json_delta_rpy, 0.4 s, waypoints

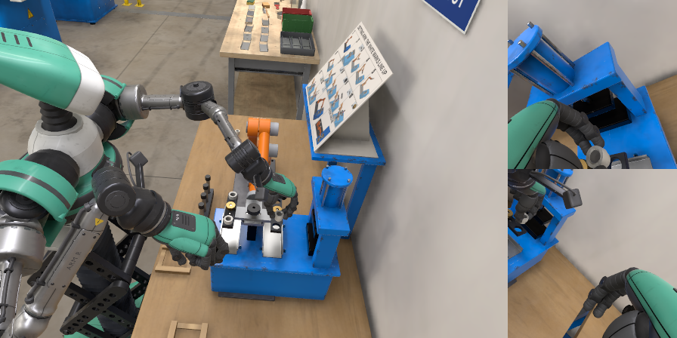R 400 -306 473, 1 0 -100, 98 20 1, 37, tips 15 21 124, 24 73 125, 7 73 126, -10 40 66, -21 39 60. L 566 -58 340, -1 0 -100, -95 -30 1, 17, tips 14 -31 124, 24 -63 126, 6 -63 125, -10 -43 56, -22 -42 51. Base. Camera 493 -673 1005, 0 77 -64, 100 5 6

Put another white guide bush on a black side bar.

{"right": {"position": {"x": -0.3, "y": 1.2, "z": 0.3}, "rotation": {"roll": 0.5, "pitch": -0.2, "yaw": -0.5}, "thumb": {"thumb_x": 0.0, "thumb_y": 0.3, "thumb_z": 0.0}, "index": {"index_x": 0.0, "index_y": 0.3, "index_z": 0.0}, "middle": {"middle_x": 0.0, "middle_y": 0.7, "middle_z": 0.0}, "ring": {"ring_x": -0.1, "ring_y": 0.1, "ring_z": -0.3}, "little": {"little_x": 0.4, "little_y": 0.5, "little_z": -0.4}}, "left": {"position": {"x": -0.1, "y": 2.0, "z": -2.0}, "rotation": {"roll": -0.2, "pitch": -0.4, "yaw": 0.0}, "grip": 0.03, "thumb": {"thumb_x": 2.5, "thumb_y": -17.6, "thumb_z": -5.5}, "index": {"index_x": -1.9, "index_y": 9.9, "index_z": -3.3}, "middle": {"middle_x": -0.3, "middle_y": 7.4, "middle_z": -2.6}, "ring": {"ring_x": -0.1, "ring_y": 0.2, "ring_z": -0.3}, "little": {"little_x": 0.5, "little_y": 0.4, "little_z": -0.1}}, "base": {"forward": 0.0, "left": -0.4, "turn_left": 0.0}}
